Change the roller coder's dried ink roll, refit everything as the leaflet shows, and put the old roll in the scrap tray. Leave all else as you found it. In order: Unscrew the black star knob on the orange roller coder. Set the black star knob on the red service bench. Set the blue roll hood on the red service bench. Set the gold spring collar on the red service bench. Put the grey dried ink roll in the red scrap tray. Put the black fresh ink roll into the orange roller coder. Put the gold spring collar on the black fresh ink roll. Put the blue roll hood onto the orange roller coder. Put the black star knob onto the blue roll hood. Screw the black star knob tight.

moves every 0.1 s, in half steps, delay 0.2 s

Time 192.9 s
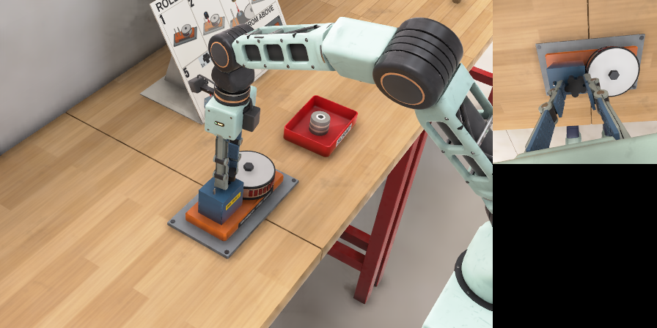C542 R503730491500600498540502592035e562625436

R500502500502532499500
R502502499502530499500
R502502499502518499500
hold
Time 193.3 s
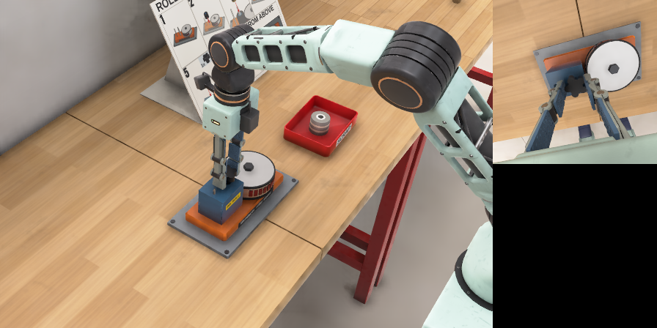C542 R503730491500600498561502580035e561626434

hold
R502502499502508499500e493506490
R502502499502514499500e488510484
R502502499502516499500e486514481
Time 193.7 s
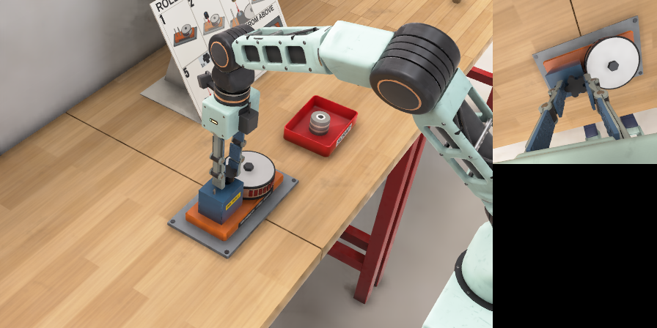C542 R503730491500600498563502577035e560627433

R502502499502514499500e484516479
R502502499502508499500
hold
hold
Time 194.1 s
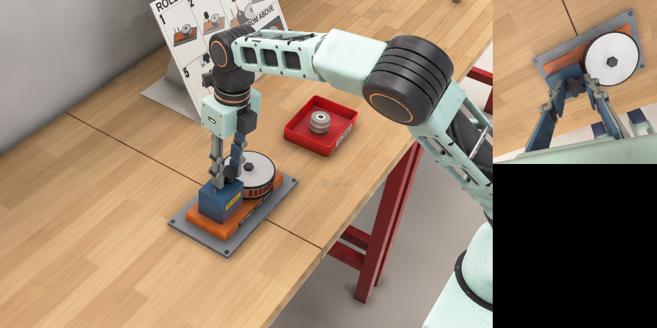C542 R503730491499600498570502571035e558629430

R502500499502502499514
R502498499502502499518
R502494499
R500490503500496500500
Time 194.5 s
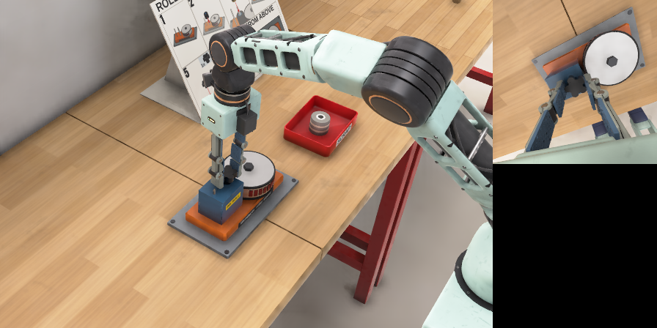C542 R503730491500600498571502571043e558629430

R498492501500478500500
R501498502500458500500
R500500500500436500500
R500500503500416500500
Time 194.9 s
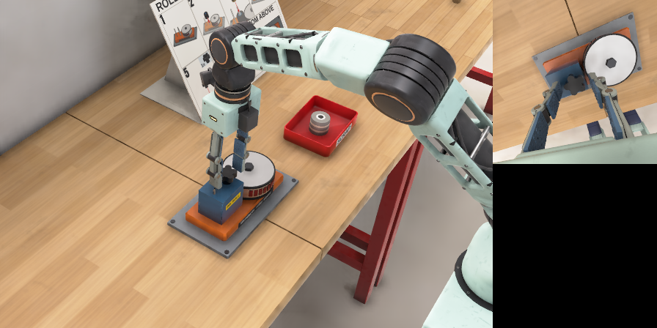C542 R504729491500600498553502585054e559628431

R498500501500408500500
R500500500500406500500
R500498500500406500500
R500500500500406500500
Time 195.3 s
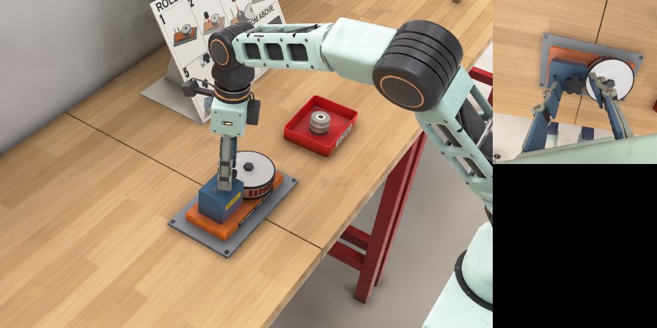C542 R504729492502600499494501600053e562625436

R499500498498406501500
R500500500498406501500
R500498500500408500500
R500498500500408500500
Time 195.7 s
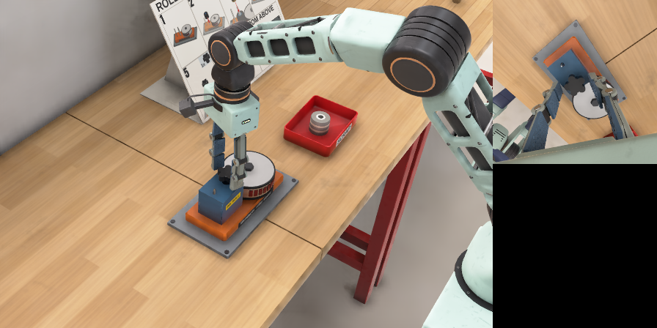C542 R504729492502600500430502571053e566623441

R500500500500406500500e508496514
R500500500500408500500
R499500498500426500500
R501500502500448500492
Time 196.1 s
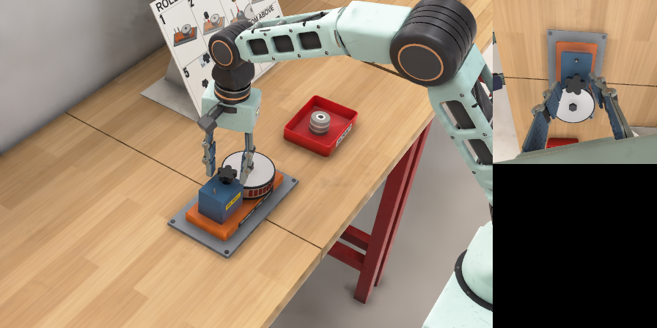C542 R504729492502600501400502509053e568622444

R501506502500472500500
R503510500
R502508499
hold
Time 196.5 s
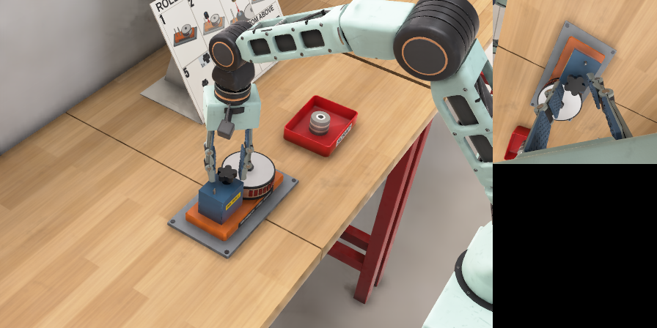C542 R504730492501600502401502484046e569621446

hold
R500500500500500500460
R500500500500500500460
R500500500500500500460
R500500500500500500461
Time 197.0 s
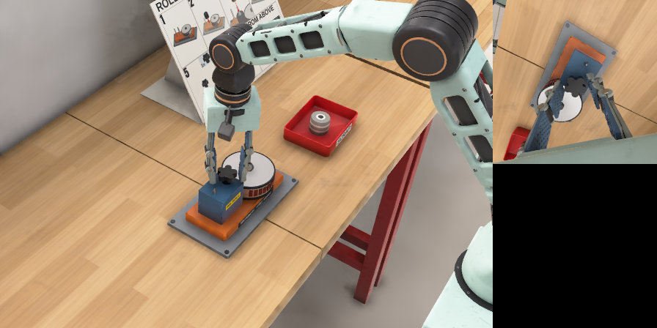C542 R504730492501600502401502484039e568621446

R500500500
hold
hold
hold
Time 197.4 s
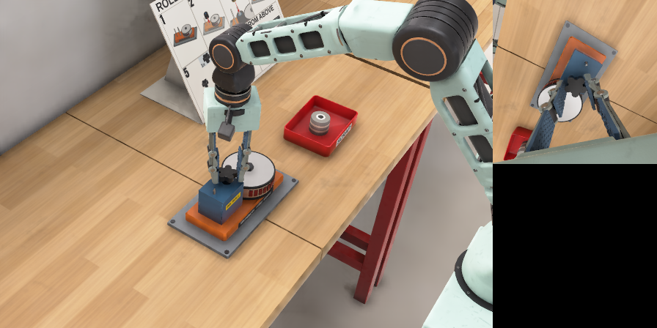C542 R504730492502600502401502484035e568621446

R500500500500508500500
R500500500500516500500
R500500500500520500500
R500500500500520500500
R500500500500514500500
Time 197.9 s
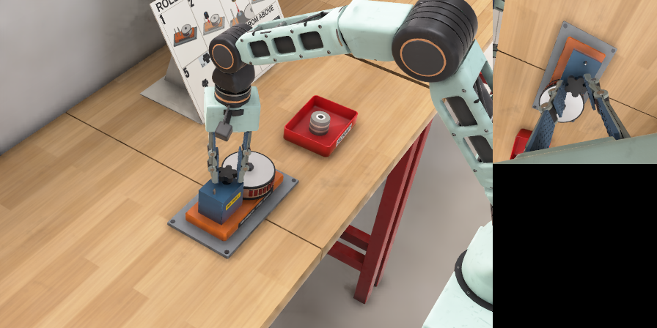C542 R504730492502600502400502493035e568621446

hold
hold
R500500500500504500500
R500500500500506500500
R500500500500508500500
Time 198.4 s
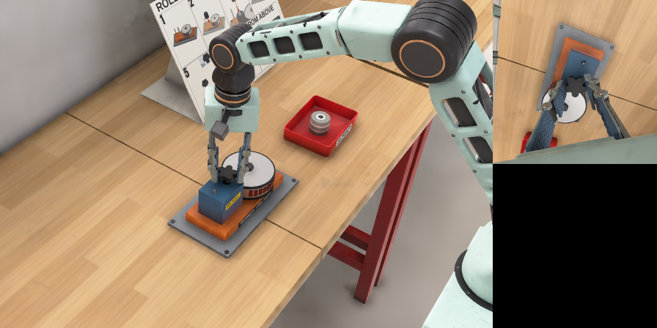C542 R504730492502600502400502498035e568622445

R500500500500508500500
hold
hold
R500498500500504500500
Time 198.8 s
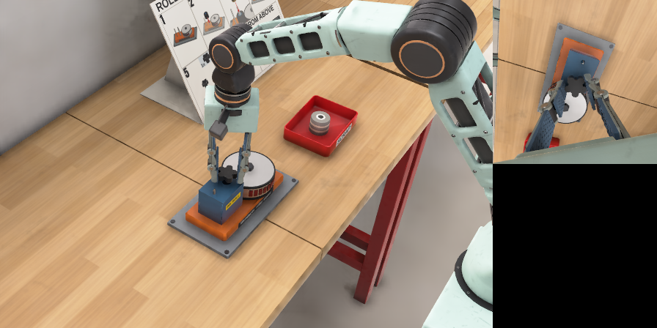C542 R504730492502600502400502501035e568622445

R500496500
R500492500
R500490500
hold
hold
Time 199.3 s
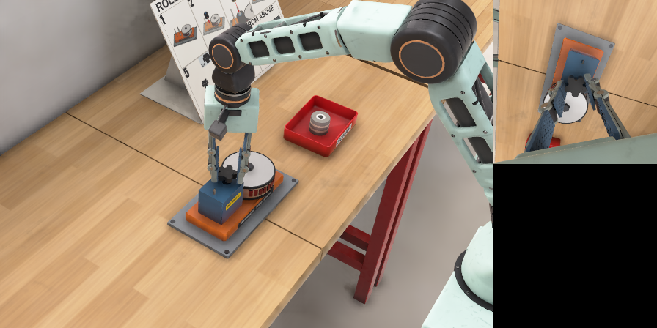C542 R504730492502600501400502502035e568622445

R500490500500502500514
R500490500500502500510
hold
hold
R500504500499500498512
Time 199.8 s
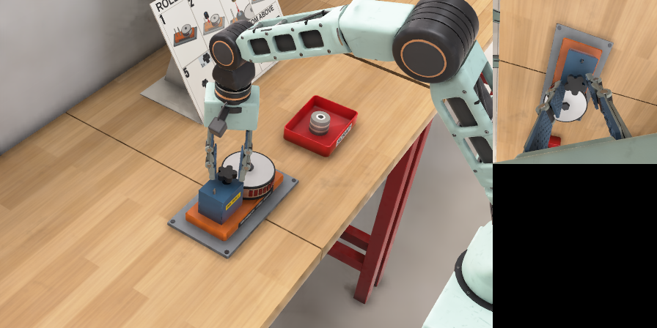C542 R504728492502600501400502503046e568621445

hold
R500500500500500500500
R500500500
hold
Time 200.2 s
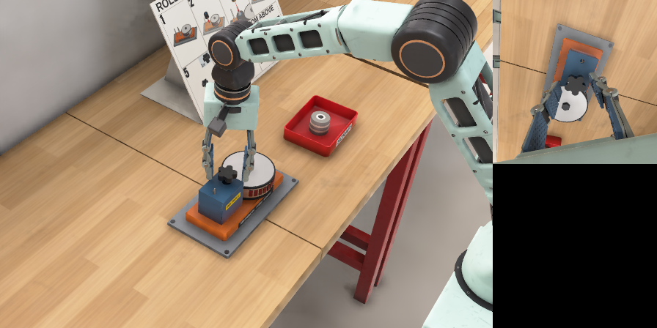C542 R504729492502600501400502503058e568621445

hold
R500488500
R500476500
R500466500
R502464499500498500519
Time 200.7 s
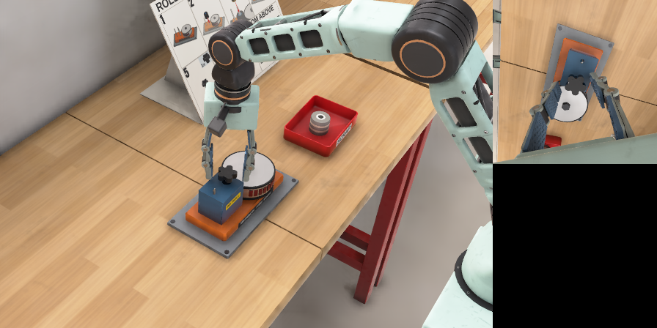C542 R504726492502600501400502503058e569621445

R506466498500494500500
R509470496500486500537
R517468492500478500500
R526462488500472500533
